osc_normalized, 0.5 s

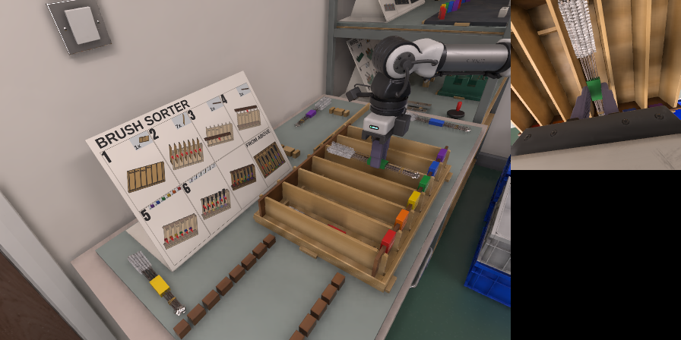R 589 -127 914, 0 -1 -100, 0 -100 1, 21. Base. Camera 404 451 1308, 58 -58 -58, -75 -65 -10

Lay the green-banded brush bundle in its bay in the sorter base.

[0.003, 0.001, -0.202, 0.000, 0.000, 0.000, 1.00, 0.000, 0.000, 0.000]
